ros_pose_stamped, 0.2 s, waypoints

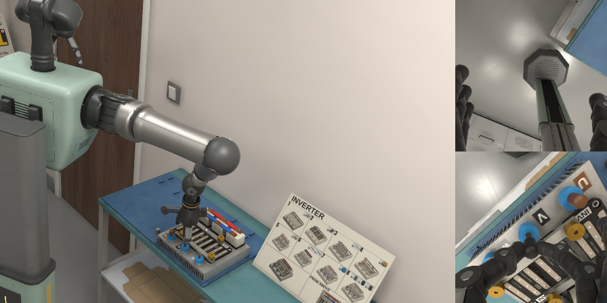R 211 -436 115, 8 5 -100, 88 47 10, 8, tips 0 -14 143, 23 78 145, 0 12 145, -23 81 144. L 438 209 547, 0 0 -100, 0 -100 0, 126, tips 0 76 145, 23 -74 147, 0 -74 147, -23 -74 147. Base. Camera -1084 -878 1239, 84 22 -49, 33 -93 14
right_pose: {position: {x: 0.2113, y: -0.4355, z: 0.1151}, orientation: {x: 0.513, y: 0.857, z: 0.042, w: 0.023}}
right_gripper: {position: 0.0081}
right_thumb: {thumb_x: 0.0000, thumb_y: -0.0140, thumb_z: 0.1433}
right_index: {index_x: 0.0230, index_y: 0.0777, index_z: 0.1455}
right_middle: {middle_x: 0.0000, middle_y: 0.0119, middle_z: 0.1450}
right_ring: {ring_x: -0.0230, ring_y: 0.0811, ring_z: 0.1441}
left_pose: {position: {x: 0.4376, y: 0.2089, z: 0.5469}, orientation: {x: -1.000, y: 0.000, z: 0.001, w: 0.001}}
left_gripper: {position: 0.1261}
left_thumb: {thumb_x: 0.0000, thumb_y: 0.0757, thumb_z: 0.1449}
left_index: {index_x: 0.0230, index_y: -0.0741, index_z: 0.1465}
left_middle: {middle_x: 0.0000, middle_y: -0.0741, middle_z: 0.1465}
left_ring: {ring_x: -0.0230, ring_y: -0.0741, ring_z: 0.1465}
base: {forward: 0.0000, left: 0.0000, turn_left: 0.000}

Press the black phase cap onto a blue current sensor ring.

right_pose: {position: {x: 0.2114, y: -0.4356, z: 0.1148}, orientation: {x: 0.513, y: 0.857, z: 0.042, w: 0.023}}
right_gripper: {position: 0.0000}
right_thumb: {thumb_x: 0.0000, thumb_y: 0.0084, thumb_z: 0.1318}
right_index: {index_x: 0.0230, index_y: 0.0783, index_z: 0.1452}
right_middle: {middle_x: 0.0000, middle_y: -0.0220, middle_z: 0.1249}
right_ring: {ring_x: -0.0230, ring_y: 0.0808, ring_z: 0.1443}
left_pose: {position: {x: 0.4377, y: 0.2089, z: 0.5469}, orientation: {x: -1.000, y: 0.000, z: 0.001, w: 0.000}}
base: {forward: -0.0001, left: -0.0001, turn_left: 0.000}
